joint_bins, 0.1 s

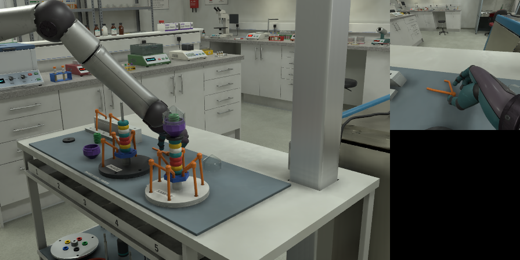R joints 49 86 21 57 50 38 -69, 643 -236 44, 9 59 -80, 99 -14 0, 16, tips 15 25 124, 15 69 126, 6 44 74, -10 40 66, -22 39 59. Torso joints 900. Base. Camera -159 -1251 486, 64 71 -29, 73 -68 -3

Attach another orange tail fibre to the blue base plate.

129 132 129 125 128 128 126 32 128 130 128 128 125 127 128 128 128 128 128 128 128 128 128 128 128 128 128
